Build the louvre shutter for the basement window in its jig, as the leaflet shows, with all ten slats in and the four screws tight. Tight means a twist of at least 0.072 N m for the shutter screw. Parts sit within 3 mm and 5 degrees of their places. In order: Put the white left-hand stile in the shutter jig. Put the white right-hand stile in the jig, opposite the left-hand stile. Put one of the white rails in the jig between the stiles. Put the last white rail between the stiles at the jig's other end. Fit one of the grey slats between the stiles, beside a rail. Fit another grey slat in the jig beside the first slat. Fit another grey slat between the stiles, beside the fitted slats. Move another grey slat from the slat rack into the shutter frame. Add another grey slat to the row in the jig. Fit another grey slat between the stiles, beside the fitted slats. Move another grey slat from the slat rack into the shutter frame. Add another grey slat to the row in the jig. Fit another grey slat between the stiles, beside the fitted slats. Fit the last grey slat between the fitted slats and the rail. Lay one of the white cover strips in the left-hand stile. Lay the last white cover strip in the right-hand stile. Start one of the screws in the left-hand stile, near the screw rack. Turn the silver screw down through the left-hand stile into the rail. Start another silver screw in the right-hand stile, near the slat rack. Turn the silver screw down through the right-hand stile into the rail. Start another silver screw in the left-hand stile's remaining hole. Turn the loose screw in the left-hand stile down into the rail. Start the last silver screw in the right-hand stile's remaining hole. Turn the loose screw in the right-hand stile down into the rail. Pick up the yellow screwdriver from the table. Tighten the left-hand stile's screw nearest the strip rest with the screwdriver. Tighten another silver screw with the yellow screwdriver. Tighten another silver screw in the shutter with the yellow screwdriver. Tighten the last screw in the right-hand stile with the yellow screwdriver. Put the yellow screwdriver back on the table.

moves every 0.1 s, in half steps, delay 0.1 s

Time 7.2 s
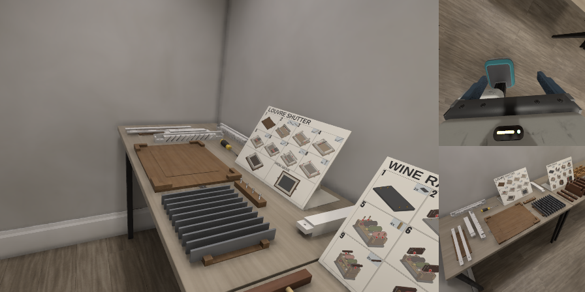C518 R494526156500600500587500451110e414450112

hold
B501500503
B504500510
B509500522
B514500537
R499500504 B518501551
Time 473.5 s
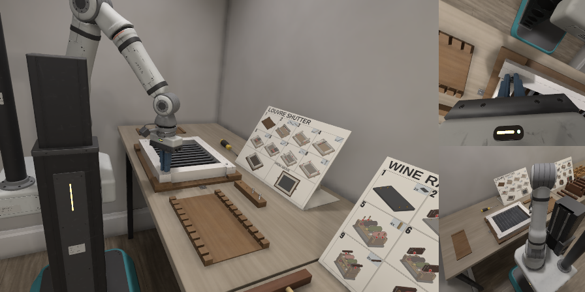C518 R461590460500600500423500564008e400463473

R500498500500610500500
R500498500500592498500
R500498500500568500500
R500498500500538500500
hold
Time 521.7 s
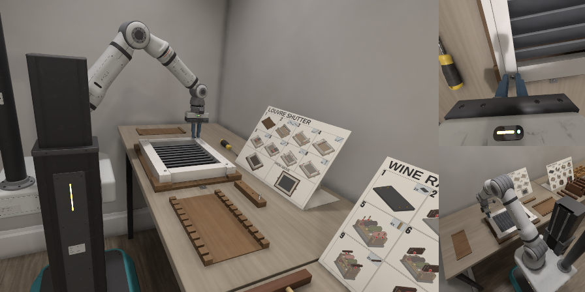C518 R478589564500600499412500453015e418479516

R500498500500386502500
R500500500500386502500
R500500500500386500500
R500500500500386500500
R500498500500384500500
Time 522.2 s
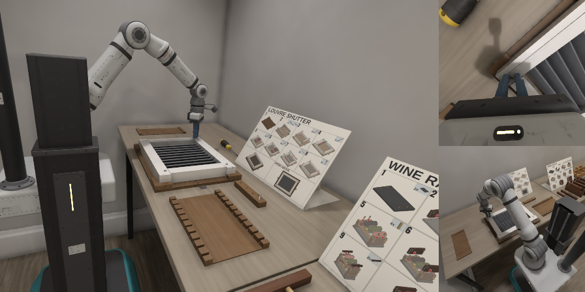C518 R478589563500600500484500401015e418479516

R500500500500384500500
R500500500500386500500
R500500500500386500500
R500500500500386500500
R500500500500386500500
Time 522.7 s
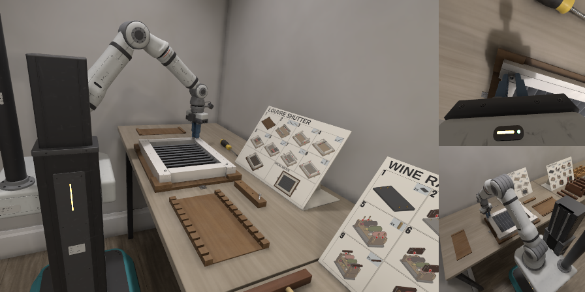C518 R479589563500600500583500444015e418479516

R500500500500386500500
R500500500500386500500
R500500498500386500500
R500500498500386500500
R500500500500386500500
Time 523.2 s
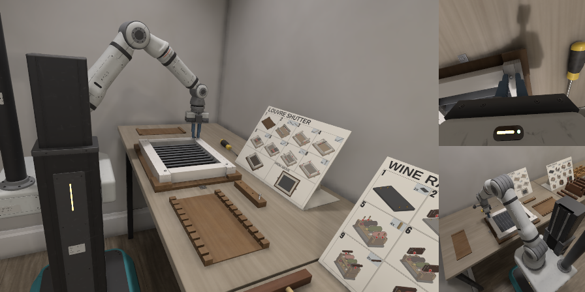C518 R479589564500600500595500531015e418479516

R500498502500386500500
R500498502500386500500
R500500500500386500500
R500500500500388500500
R500500500500408500500
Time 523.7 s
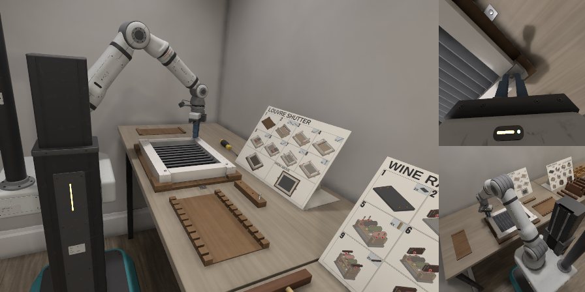C518 R479589565500600500513500599015e418479516

R500500500502434500500
R500500500502464500500
R500500498500486500500
hold
R500500500500500500485
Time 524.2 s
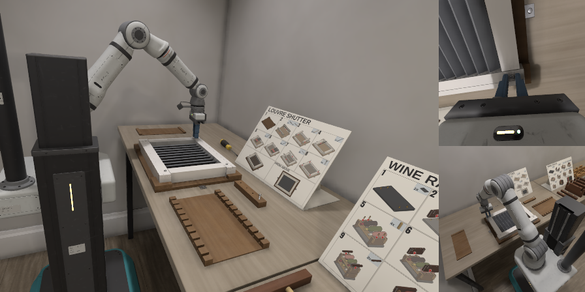C518 R479589564500600500462500593015e418479516

hold
hold
hold
hold
hold
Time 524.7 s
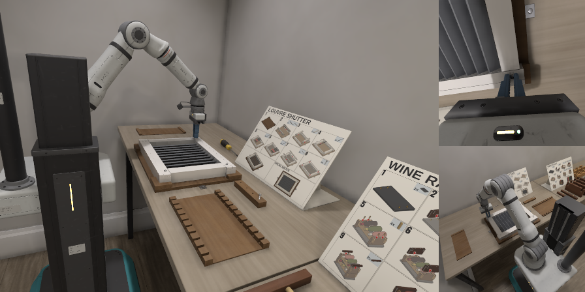C518 R479589565500600500462500593008e418479516

R500500500500524500500
R500500500500550500500
R500500500500580500500
R500500500500600500500
R500498500500610500500
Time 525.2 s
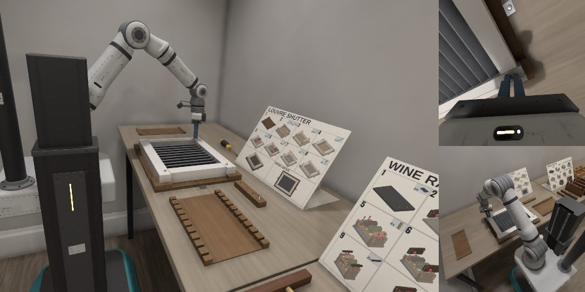C518 R479589564500600500503500600008e418479516

R500498500500614500500
R500498502500614500500
R500498502500614500500
R500498502500614500500
R500498502500616500500
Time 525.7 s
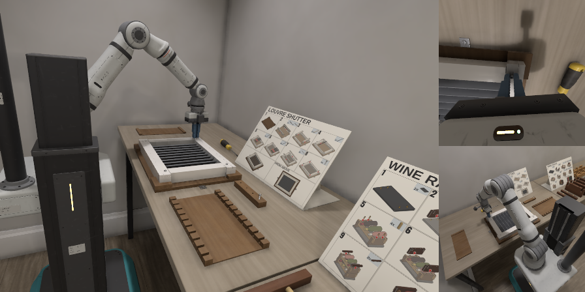C518 R479589564500600500586500550008e418479516

R500498502500614500500
R500498502500614500500
R502498502502614500500
R502498502502614498500
R502498502500614498500
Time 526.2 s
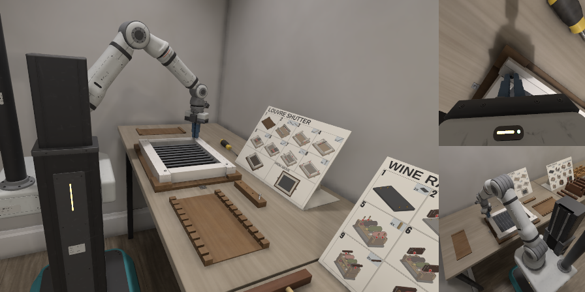C518 R479589563500600500588500452008e418479516

R502498502500616500500
R504498501502616500500
R504498501500614498500
R504498501500614498500
R504498501500614498500
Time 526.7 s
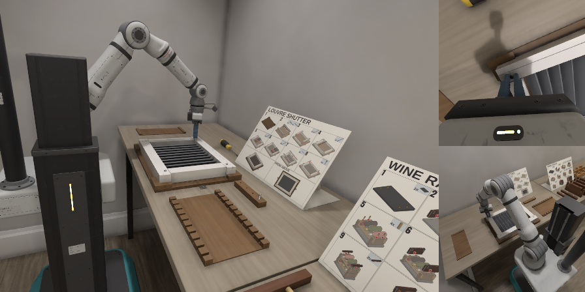C518 R478589563500600499505499400008e418479516

R504498499502614498500
R504498499500614498500
R504498499500616500500
R502498500500616500500
R502498498500614498500
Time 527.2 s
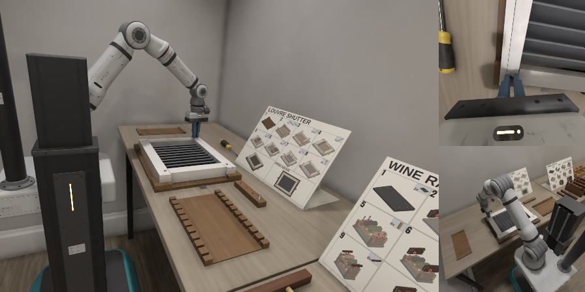C518 R478590564499600500417499444008e418479517

R502498498500614498500
R502498498500614500500
R502498498500610500500
R502498498498592500500
R502498498498568498500
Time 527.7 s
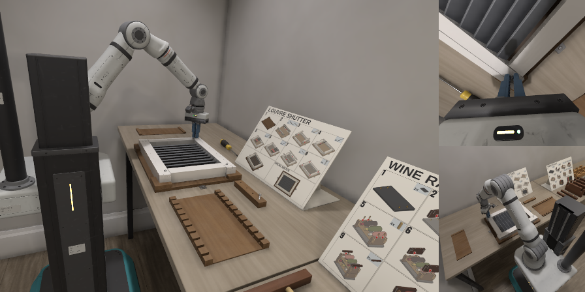C518 R478590565500600500408499539008e418479516

R500498498500536498500
R500498498500514500500
R500498498500502500500
hold
hold
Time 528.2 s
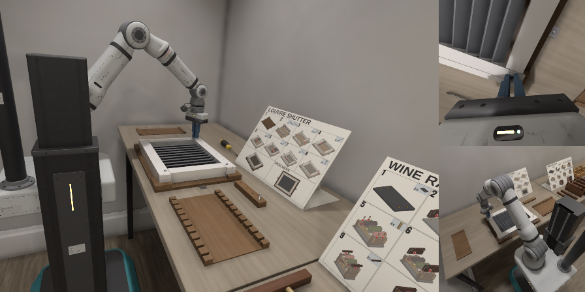C518 R478590565500600500420500559008e418479516

R502498500500500500514
R502498500500500500507
hold
hold
hold
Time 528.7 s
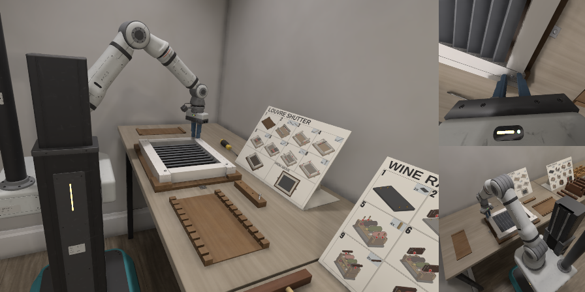C518 R479589565500600500420500559017e418479516

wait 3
R498502498500496500500
R500502498500476500500
R500500500500452500500
R500498500500424500500
R498498500500400500500
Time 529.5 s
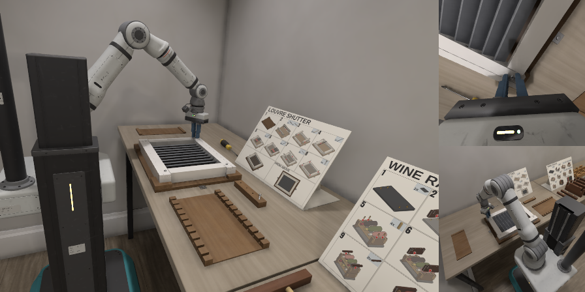C518 R478590564500600500411500545015e418479516

R500500500500388500500
R500500500500386500500
R500500500500386500500
R500500500500386500500
R500500500500386500500
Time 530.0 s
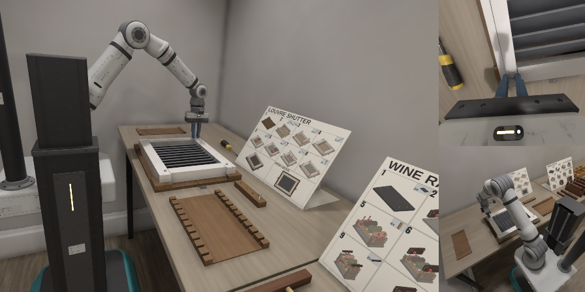C518 R478590564500600500407500462015e418478516

R500500500500386500500
R500500500500386500500
R500500500500386500500
R500500500500384500500
R500500500500384500500
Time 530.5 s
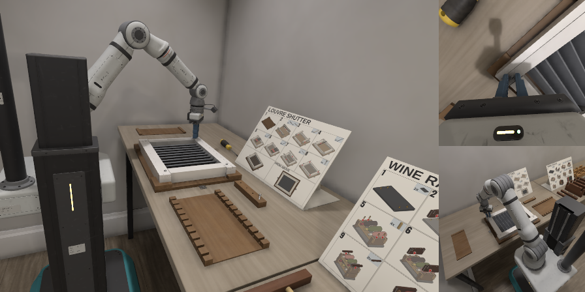C518 R478590563500600500494500400015e418479516

R500500500500386500500
R500500500500386500500
R500498500500386500500
R500498500500386498500
R500500500500386498500
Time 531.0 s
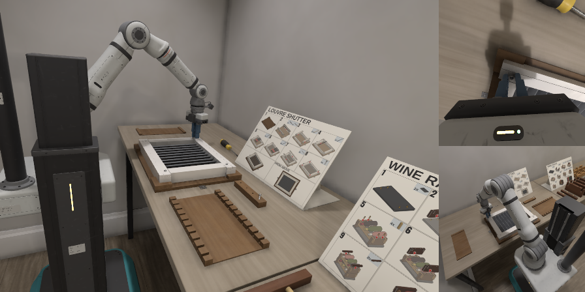C518 R479590563500600501576500435015e418479516

R500500500500386500500
R500500500500386500500
R500500500500386500500
R500500500500384500500
R500500500500384500500
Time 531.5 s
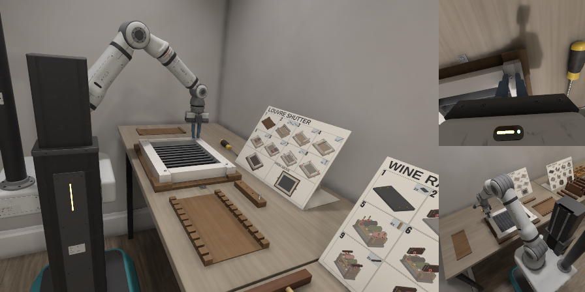C518 R479590564500600501591500541015e418479516

R500500500500386500500
R500500500500386500500
R500500500500386500500
R500500500500390500500
R500498500500408500500
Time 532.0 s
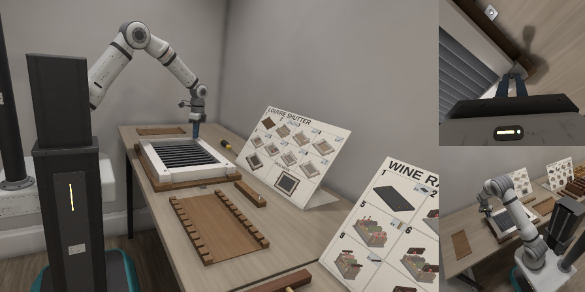C518 R479590564499600500513500599015e418479516

R500498500500432500500
R500498500502464500500
R500500500
R500500500500498500500
R500500500500500500485
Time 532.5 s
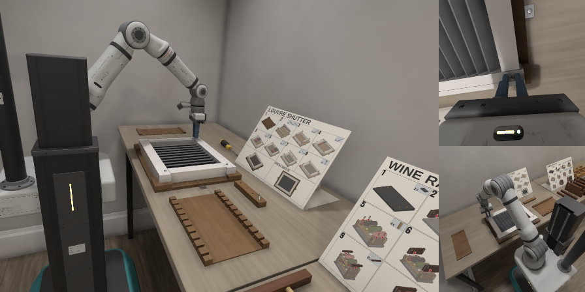C518 R479589565500600500462500593015e418479516

hold
hold
hold
hold
hold
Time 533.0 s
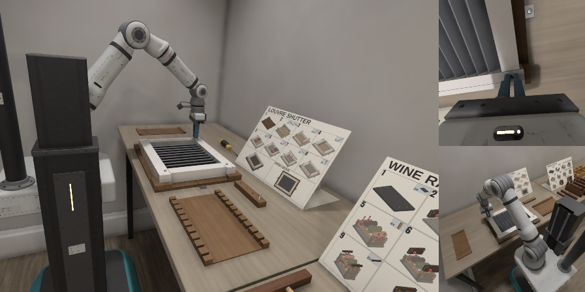C518 R479589565500600500462500593008e418479516

hold
hold
R500500500498522500500
R500500500498550500500
R500500500500580500500
R500500500500600500500
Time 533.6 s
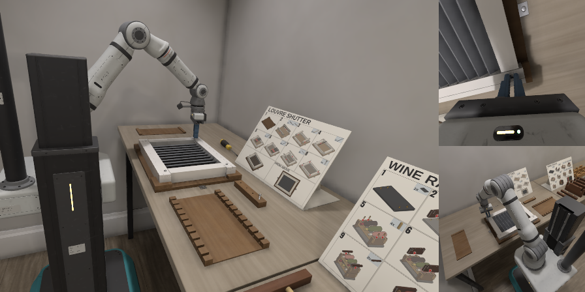C518 R479589565500600500478500598008e418479516

R500500500500610500500
R500500500500614500500
R500500502500614500500
R500500502500614500500
R500500502500614500500
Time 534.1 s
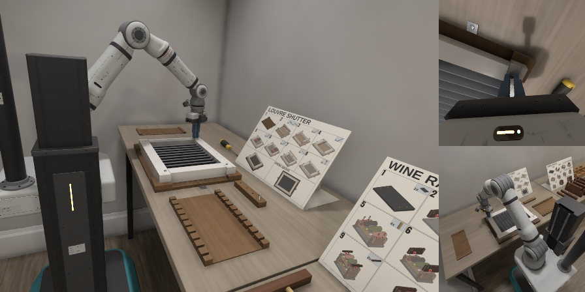C518 R479589564500600500559500580008e418479516

R500500502500616498500
R500500502500616500500
R500500502500614500500
R502500502500614500500
R502500502500614498500
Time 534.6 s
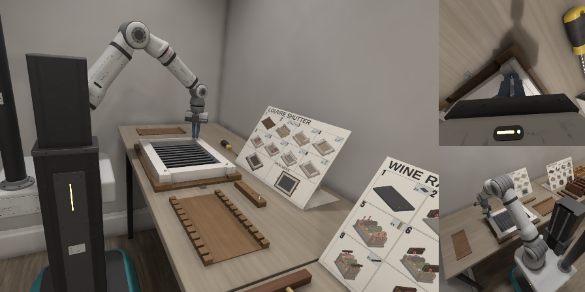C518 R479590563500600500598500481008e418479516

R502500502502614498500
R504500501502614498500
R504500501500614500500
R504500501500614500500
R504500501500614498500
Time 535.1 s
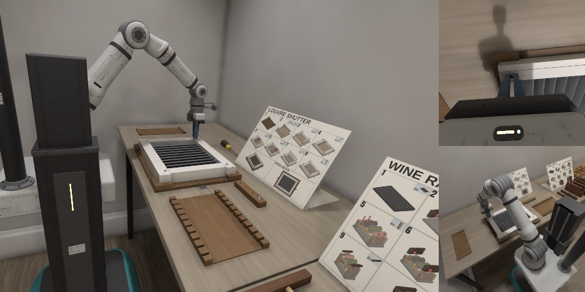C518 R478590563500600500544500410008e418479516

R504500499502616498500
R504500499500616498500
R504500499500614498500
R504500499500614498500
R504500499500614500500
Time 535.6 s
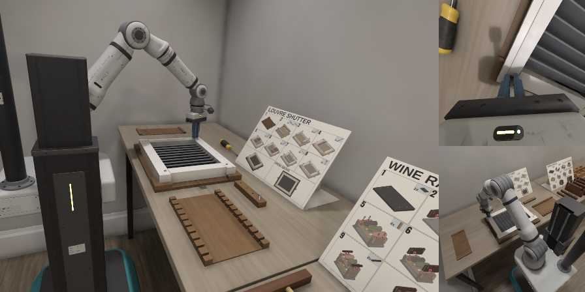C518 R478590564500600499446499416008e418479517

R504500499500614500500
R502500498500614498500
R502500498500614498500
R502500498500612500500
R502500498500592500500
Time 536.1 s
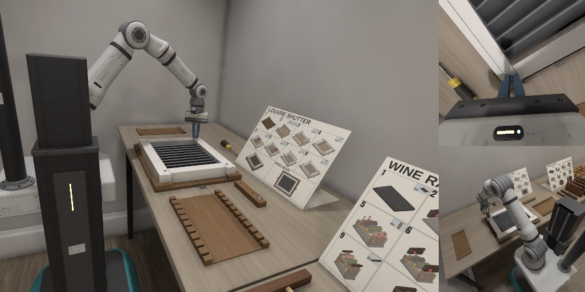C518 R478590564500600500401500512008e418479516

R502500498500568500500
R502500498498536500500
R502500498498514500500
hold
hold
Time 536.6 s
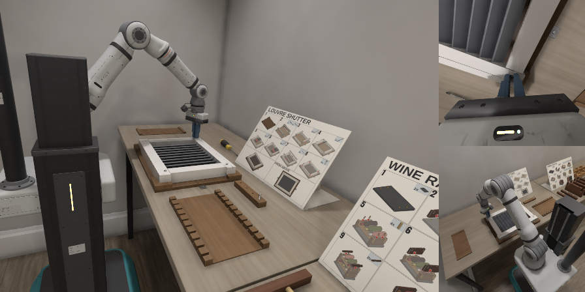C518 R478590565499600500420499560008e418479516

R500500498500498498514
R500500498500498498507
hold
hold
hold
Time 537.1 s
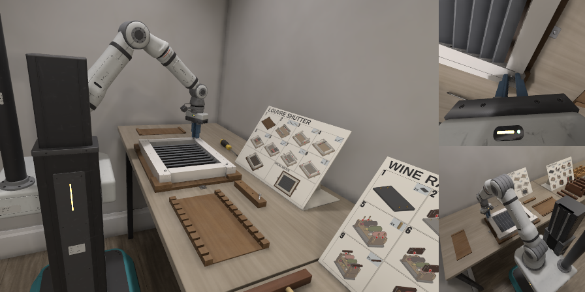C518 R478590564500600500420500559015e418479516

hold
R500500500500496500500
R500500500500478500500
R500500500500452500500
R500500500500422500500
R500500500500400500500
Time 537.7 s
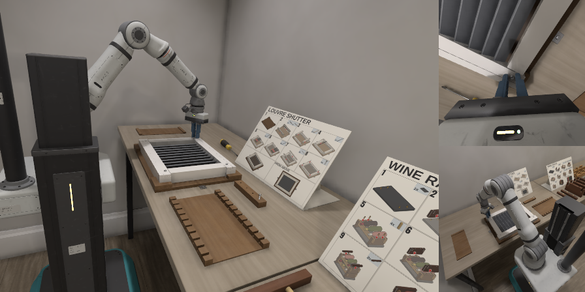C518 R478590564500600500411500545015e418479516

R500500500500388500500
R500500500500386500500
R500500500500386500500
R500500500500386500500
R500500500500386500500
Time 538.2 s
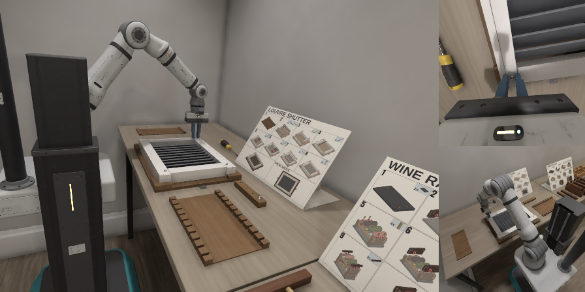C518 R478590564500600500412500453015e418479516

R500500500500386500500
R500500500498386500500
R500500500498386500500
R500500500500384500500
R500498500500384500500
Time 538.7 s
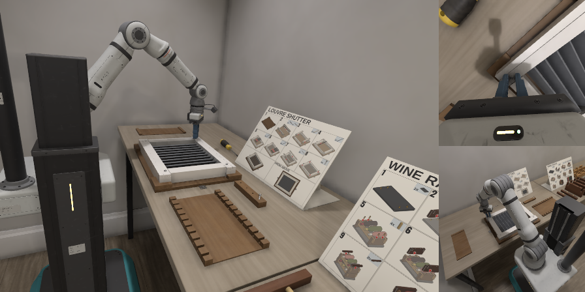C518 R478590563500600500494500400015e418479517

R500498500500386500500
R500500500500386500500
R500500500500386500500
R500500500500386500500
R500500500500386500500
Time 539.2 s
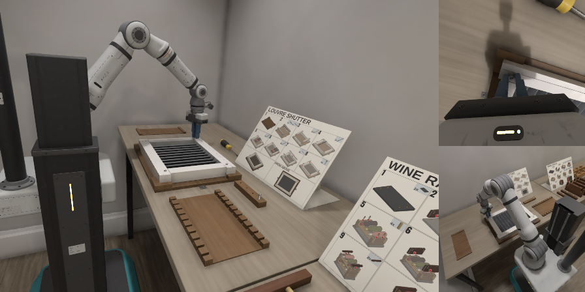C518 R479590563500600500582500443015e418479516

R500500500500386500500
R500500500500386500500
R500500500500386500500
R500500500500386500500
R500498500500384500500
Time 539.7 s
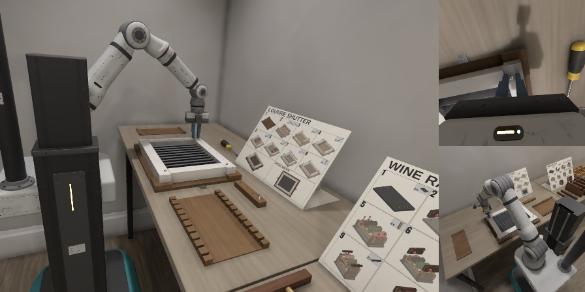C518 R479590564500600500591500541015e418479516

R500498500500384498500
R500500500500386498500
R500500500500386500500
R500500500500390500500
R500500500500408500500
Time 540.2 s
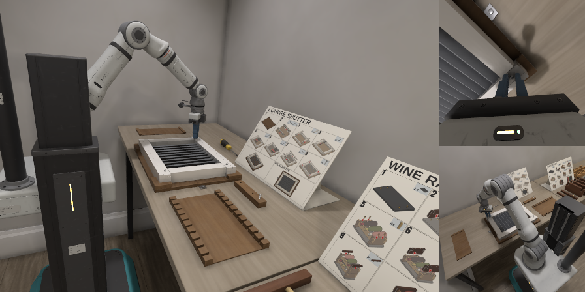C518 R479590564500600500513500599015e418479516

R500500500500432500500
R500500500500464500500
R500500500500488500500
hold
R500498500500500500485
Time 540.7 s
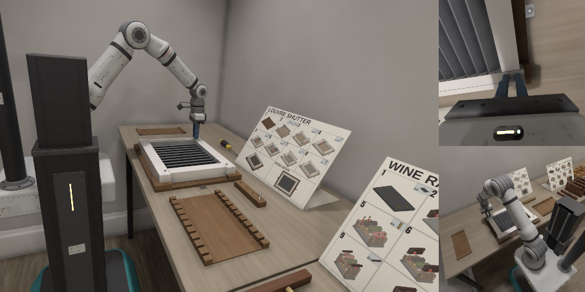C518 R479590565500600500462500593015e418479516

hold
hold
hold
hold
hold
R500500500500522500500
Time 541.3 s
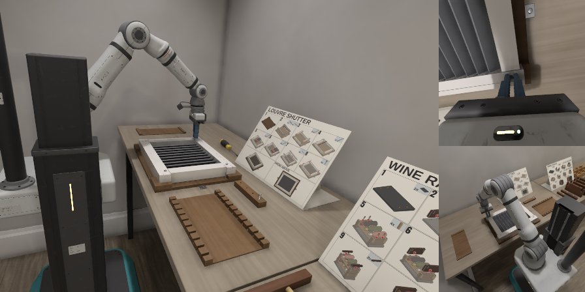C518 R479590565500600500462500593008e418479516

R500500500500550500500
R500500500500580500500
R500500500500600500500
R500500500500610500500
R500500500500614500500
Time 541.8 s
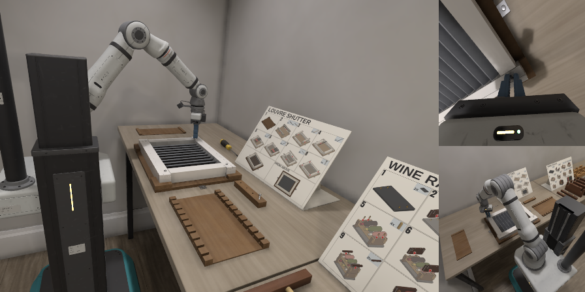C518 R479590564500600500513500599008e418479516

R500500500500614500500
R500500500500614500500
R500500502500614500500
R500500502500614500500
R500500502500614500500
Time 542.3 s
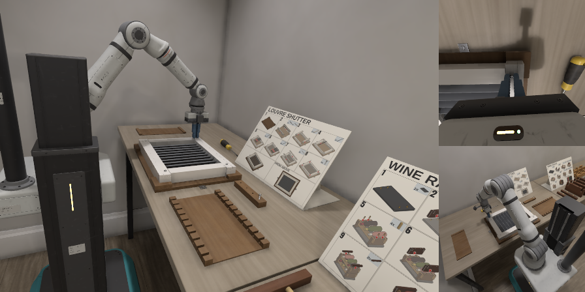C518 R479590564500600500591500541008e418479516

R500500502500614500500
R500500502500614500500
R502500502500616498500
R502500502502616498500
R502500502502614500500
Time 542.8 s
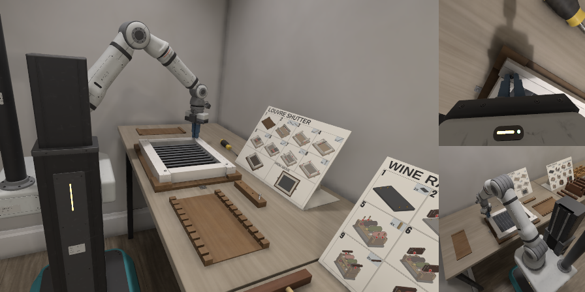C518 R479590563500600499583500444008e418479517

R502500502502614500500
R502500502500614500500
R502500502500614498500
R502500500500614500500
R502500500500614500500
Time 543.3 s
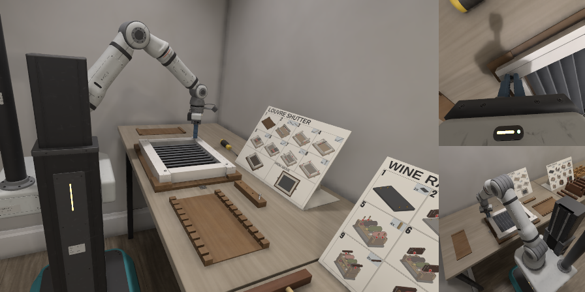C518 R478590563500600500495500400008e418479516

R502500500500614500500
R502500500500614498500
R502500500500614498500
R502500500500614500500
R502500500500614500500
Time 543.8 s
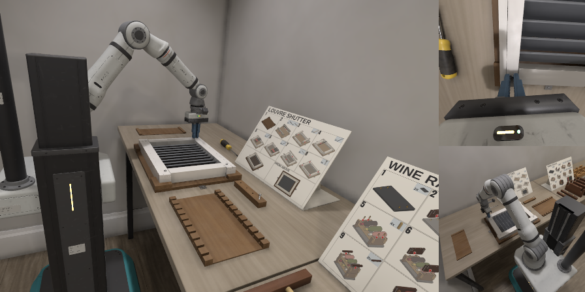C518 R478590564500600500412500452008e418479516

R502500500500614500500
R502500500500610498500
R502500500500592500500
R502500500500568500500
R502500500500538500500
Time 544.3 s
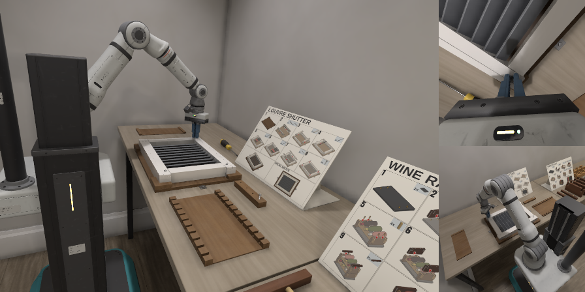C518 R478590564500600500408500538008e418479516

hold
hold
hold
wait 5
R500500500500498500514
R500500500500498500507
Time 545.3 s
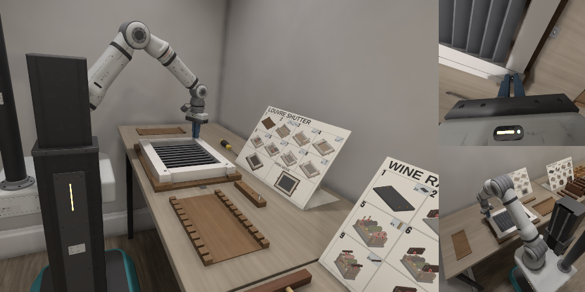C518 R478590565499600500419499559008e418479516

hold
hold
hold
hold
R500498500
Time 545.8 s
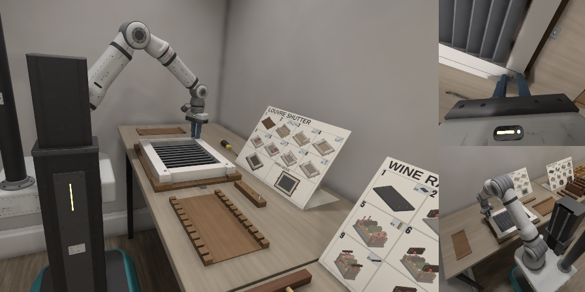C518 R478590565499600500419499559018e418479516

hold
hold
hold
R500502500500490500500
R500502500500468500500
R500500500500440500500
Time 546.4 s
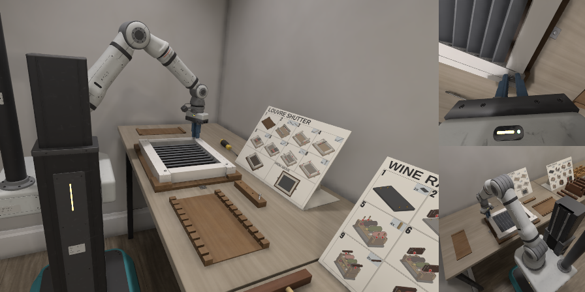C518 R478590565500600500418499557015e418479516

R500498500500412500500
R500498500500394500500
R500500500500388500500
R500500500500386500500
R500500500500386500500
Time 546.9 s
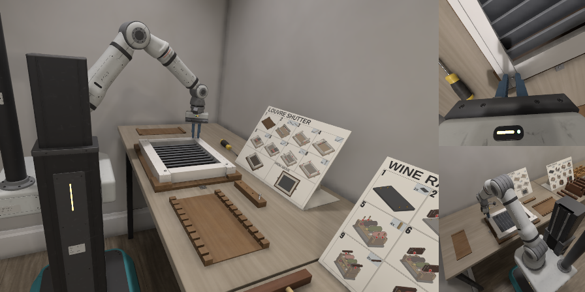C518 R478590564500600500401500483015e418479516

R500500500500386500500
R500500500500386500500
R500500500500386500500
R500500500500386500500
R500500500500386500500
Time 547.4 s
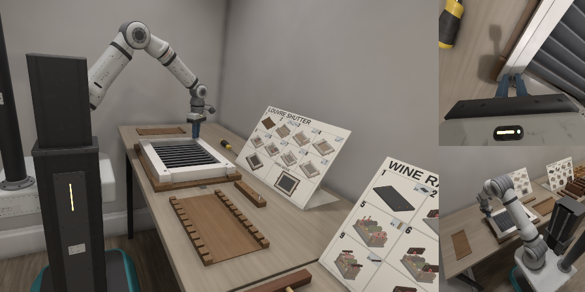C518 R478590563500600500463500407015e418479517

R500500500500386500500
R500500500500386500500
R500500500500386500500
R500498500500386500500
R500498500500386500500
